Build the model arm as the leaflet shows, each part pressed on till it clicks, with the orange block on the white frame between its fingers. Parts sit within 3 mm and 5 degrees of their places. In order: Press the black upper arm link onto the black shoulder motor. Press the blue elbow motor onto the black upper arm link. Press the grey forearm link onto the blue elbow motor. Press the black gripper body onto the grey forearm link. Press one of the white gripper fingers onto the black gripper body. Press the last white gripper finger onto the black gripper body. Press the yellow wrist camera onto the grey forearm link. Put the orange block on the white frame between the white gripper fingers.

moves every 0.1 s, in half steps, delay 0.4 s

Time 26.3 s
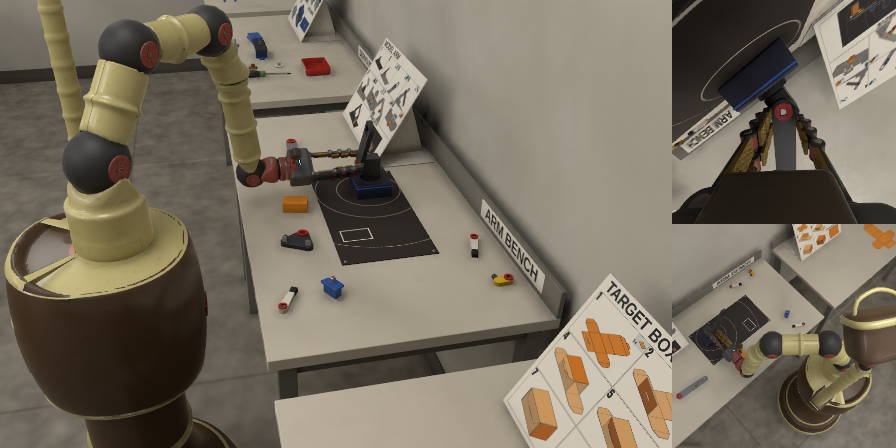C532 R509703650598500521483444581037e427602610

R495496497500500497513
hold
hold
hold
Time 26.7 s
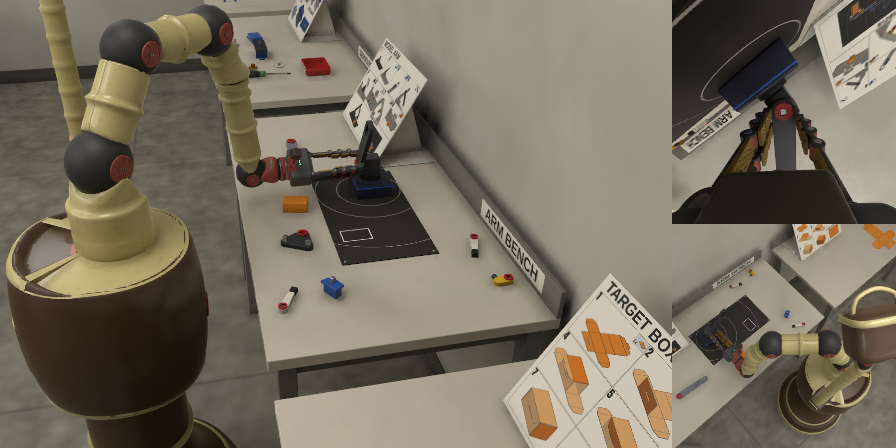C532 R509703650598500520483444581037e426602610

hold
hold
hold
R493494495501500502500
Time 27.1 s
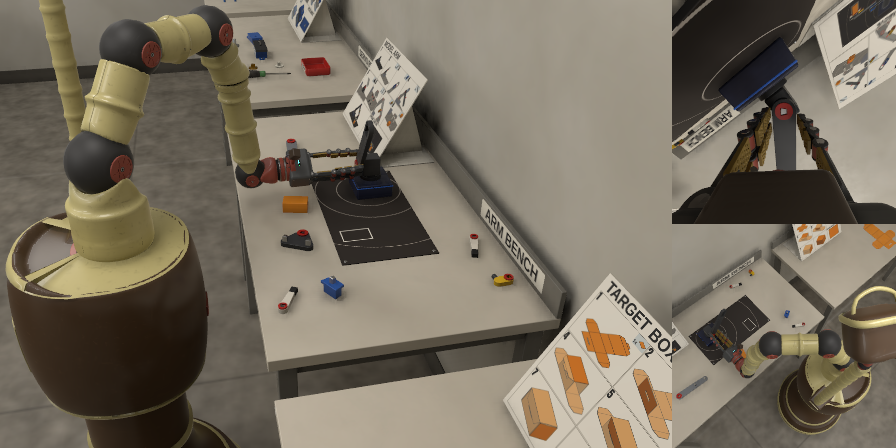C532 R509703650598500520483445581050e426602610

R487494490498502504500
R479496481494506511500
R474498467487512519500
R473496444481520533500
R475496421476526542500
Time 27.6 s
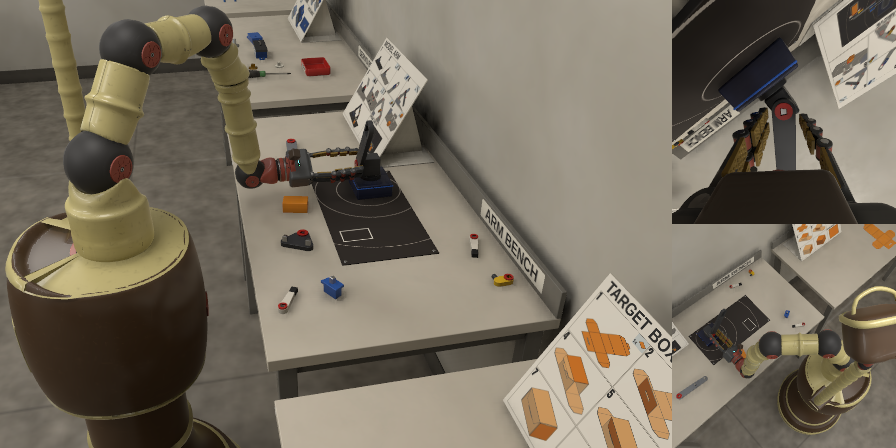C532 R508703650598500520483444581050e425601610

R479496402472530550500
R484498390472530553500
R490498384474530556500
R492498380477530556500
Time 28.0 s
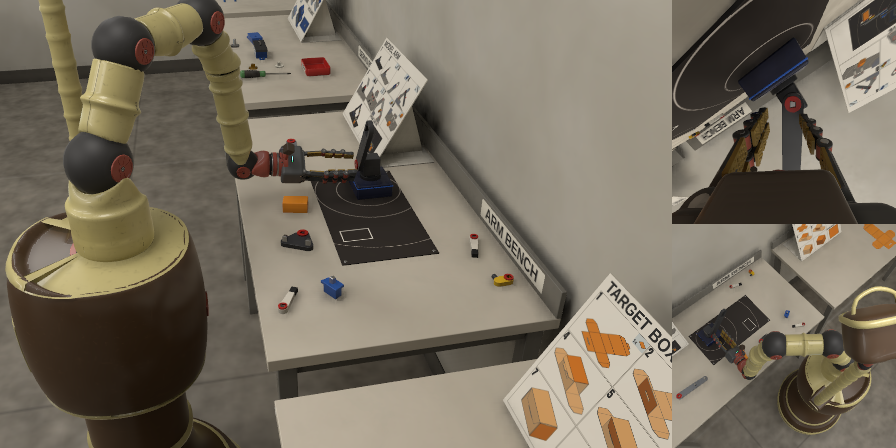C532 R503703642598517510500452588050e420588605

R492496380483528557500
R491496382486524557500
R491496382493522556500
R491496382497522555500
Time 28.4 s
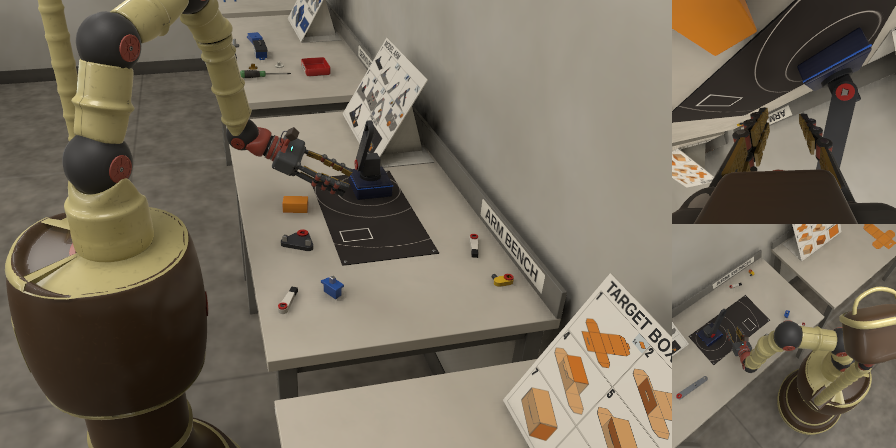C532 R500703621585551486531474592050e420569593

R492494383503520553500
R492494383510518549500
R490494384515518542500
R490494384518518537500
